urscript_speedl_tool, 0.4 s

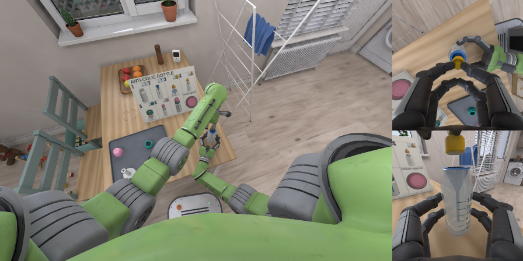R 96 802 408, 30 6 95, 95 0 -30, 50, tips 18 -33 146, 18 32 146, -18 32 146, -18 -33 146. L 78 685 415, 0 100 0, -16 0 -99, 8, tips 18 12 146, 18 -12 147, -18 -6 145, -18 5 145. Base. Camera 1615, 0 87 49, 100 0 0

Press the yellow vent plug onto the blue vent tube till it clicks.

speedl(in_tool([0.000, 0.000, 0.000, 0.00, 0.00, 0.00]), a=5) # right
rq_move(184) # right
set_thumb([0.000, 0.000, 0.000]) # right
set_index([0.000, 0.000, 0.000]) # right
set_middle([0.000, 0.000, 0.000]) # right
set_ring([0.000, 0.000, 0.000]) # right
speedl(in_tool([0.002, -0.003, 0.040, 0.00, 0.00, 0.00]), a=5) # left
rq_move(255) # left
set_thumb([0.000, 0.000, 0.000]) # left
set_index([0.000, 0.000, 0.000]) # left
set_middle([0.000, 0.000, 0.000]) # left
set_ring([0.000, 0.000, 0.000]) # left
set_base([0.000, 0.000, 0.000])
